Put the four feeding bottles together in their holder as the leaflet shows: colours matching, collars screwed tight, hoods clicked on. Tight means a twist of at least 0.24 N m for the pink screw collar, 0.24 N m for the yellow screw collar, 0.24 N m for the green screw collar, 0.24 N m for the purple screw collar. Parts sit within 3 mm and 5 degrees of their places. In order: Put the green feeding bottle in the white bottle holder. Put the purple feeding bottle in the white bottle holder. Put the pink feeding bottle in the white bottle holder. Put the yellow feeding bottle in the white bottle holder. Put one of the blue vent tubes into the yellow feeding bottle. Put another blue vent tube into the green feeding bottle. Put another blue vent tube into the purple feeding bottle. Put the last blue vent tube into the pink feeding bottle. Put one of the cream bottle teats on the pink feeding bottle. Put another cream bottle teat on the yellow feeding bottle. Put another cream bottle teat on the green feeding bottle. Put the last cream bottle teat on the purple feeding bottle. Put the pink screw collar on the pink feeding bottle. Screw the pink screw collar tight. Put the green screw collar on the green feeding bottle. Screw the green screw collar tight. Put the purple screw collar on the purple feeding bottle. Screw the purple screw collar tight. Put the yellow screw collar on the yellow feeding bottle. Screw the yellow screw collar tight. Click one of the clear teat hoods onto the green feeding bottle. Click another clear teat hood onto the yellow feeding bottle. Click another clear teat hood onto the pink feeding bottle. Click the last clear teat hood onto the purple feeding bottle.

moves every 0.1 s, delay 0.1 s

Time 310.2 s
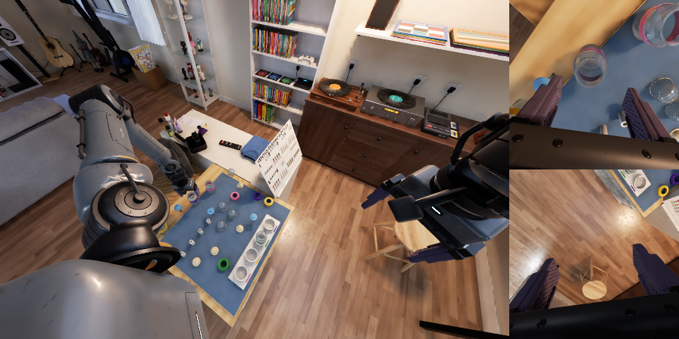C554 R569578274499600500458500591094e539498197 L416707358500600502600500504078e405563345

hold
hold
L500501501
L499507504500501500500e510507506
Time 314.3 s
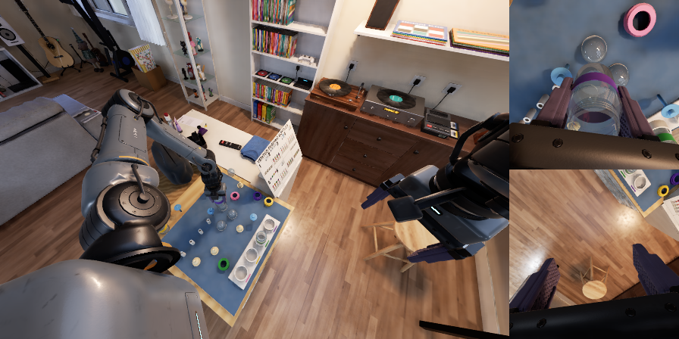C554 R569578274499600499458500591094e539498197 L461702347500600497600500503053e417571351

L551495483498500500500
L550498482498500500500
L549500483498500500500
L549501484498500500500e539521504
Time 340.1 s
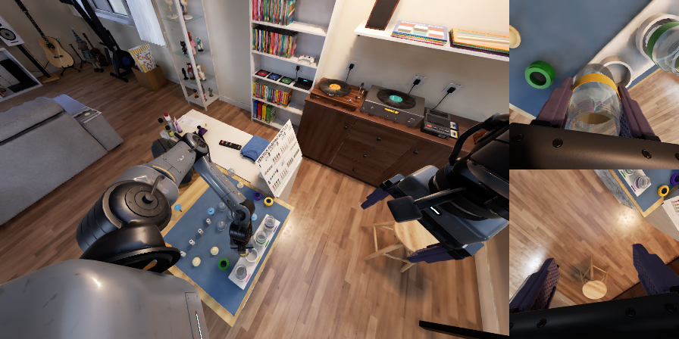C554 R569578274499600499458500591094e539498197 L495712289500599489600500504053e450608348

L514507495
L508506498
L503506500
L501504501
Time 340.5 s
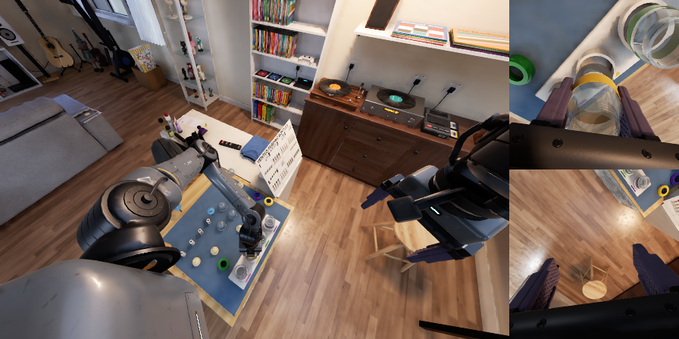C554 R569578274499600499458500591094e540498197 L502716287500599489600500504053e456613346

L500502500
hold
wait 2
L500501500
L500503501
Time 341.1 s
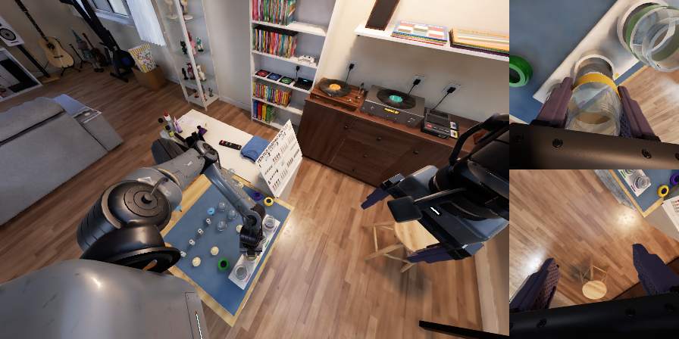C554 R569578274499600500458500591094e540498197 L502717287500599489600500504053e456613345

L500505501
L500505500
L500505500501500500500
L500504501502500500500
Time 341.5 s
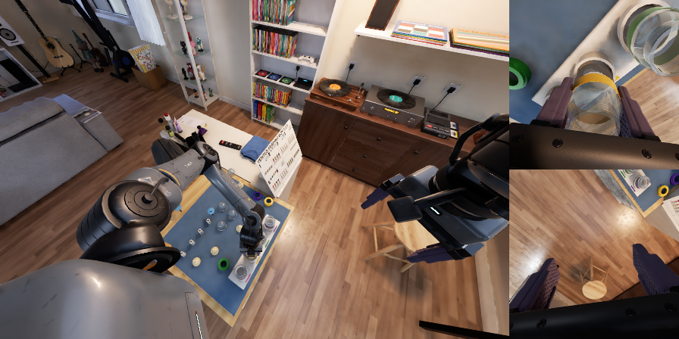C554 R569578274499600500458500591094e540498197 L502719287500599489600500504053e456614345

L500503500504500500500
L500503500505500500500
L500504499506500500500
L499504499506500500500e510506495
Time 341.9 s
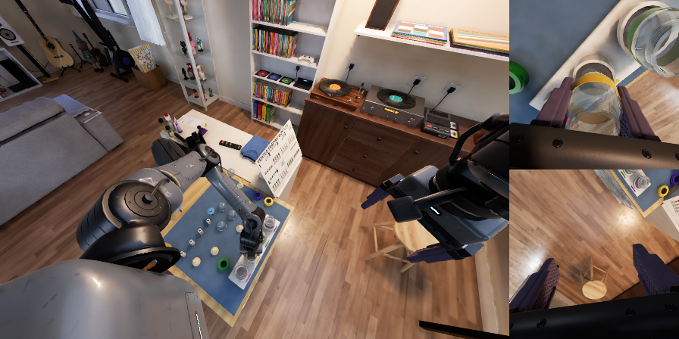C554 R569578274499600500458500591094e540498197 L502720288500600496600500504053e459616343

L500504499505500500500
L501504500504500500500
L500505499
L499505499
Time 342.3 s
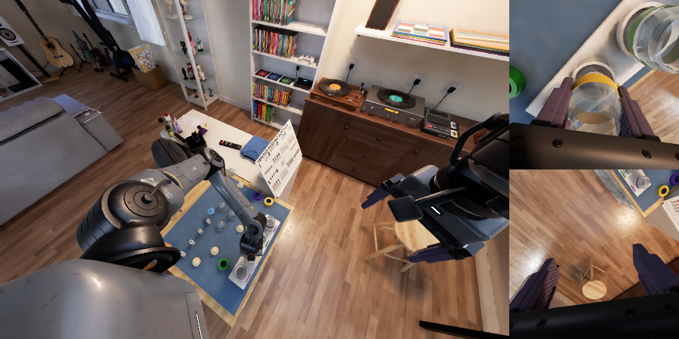C554 R569578274499600500458500591094e539498197 L502722287500600502600500504053e462618342

L500504500
L500504500
L500504499
L500504499
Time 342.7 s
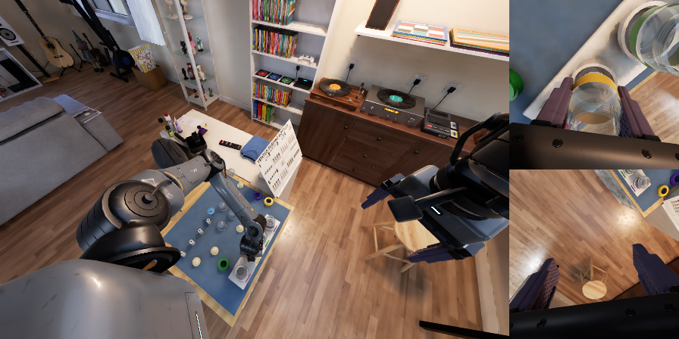C554 R569578274499600500458500591094e539498197 L502724287500600503600500504053e462619341

L500505500
L500505501
L500504500
L500500500
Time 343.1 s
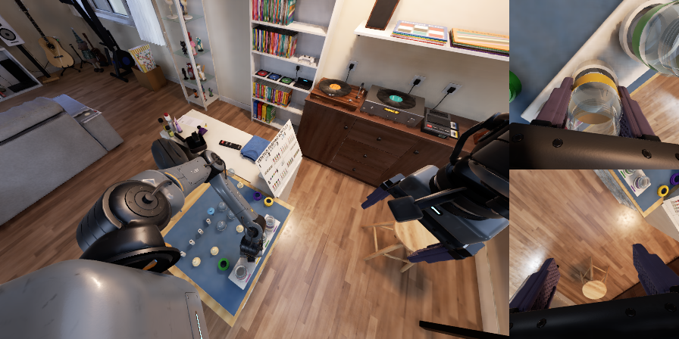C554 R569578274499600500458500591094e539498197 L502726287500600502600500504053e462619340

hold
hold
hold
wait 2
L500500500500500500517
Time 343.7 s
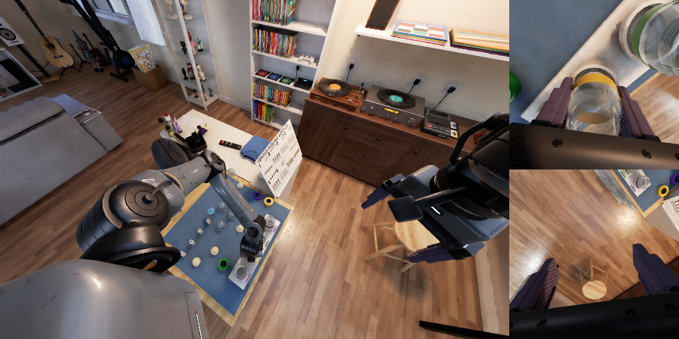C554 R569578274499600500458500591094e539498197 L502726287500600503600500504053e462619340

hold
hold
hold
hold
L500500500
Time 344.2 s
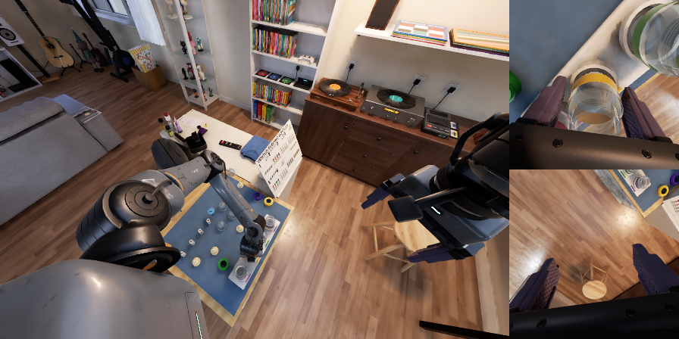C554 R569578274499600500458500591094e539498197 L502726287500600503600500504070e462619340

L500496500
L500488500
L500479500
L500471500
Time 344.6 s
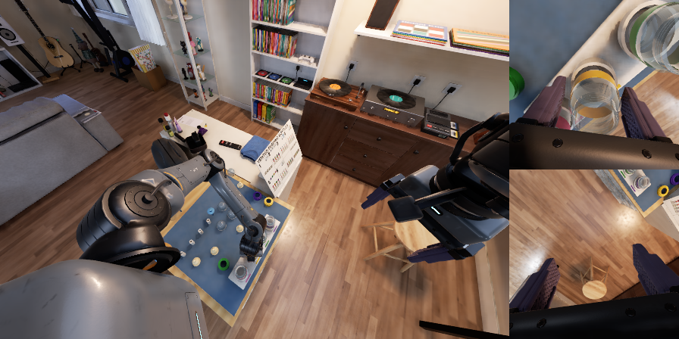C554 R569578274499600500458500591094e539498197 L502722287500600503600500504070e461619341

L499469501
L498471502
L492476504
L483481510
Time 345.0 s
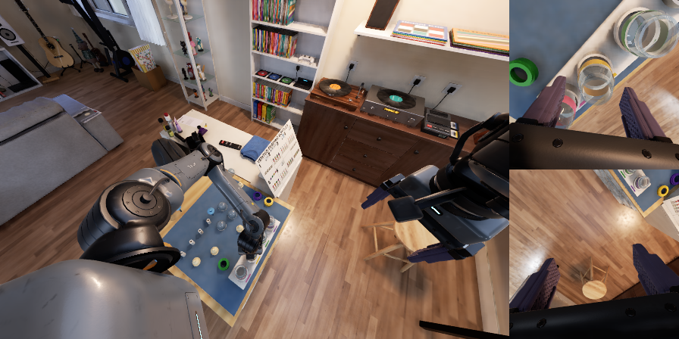C554 R569578274499600500458500591094e540498197 L501709287501600502600499504070e461614344

L472486516
L463490521
L457494525
L455497527
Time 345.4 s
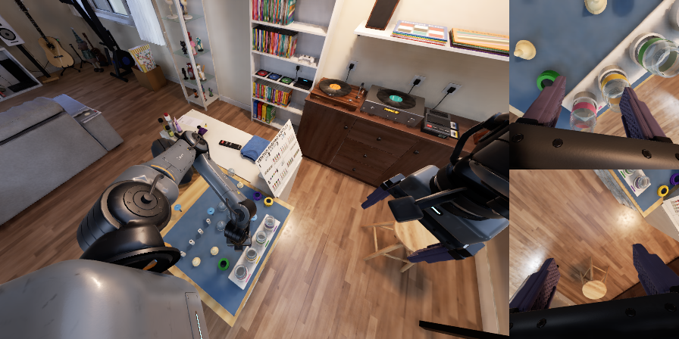C554 R569578274499600500458500591094e540498197 L488703295500600503600500504070e449606350

L455498527
L455501525
L454503525
L454504525
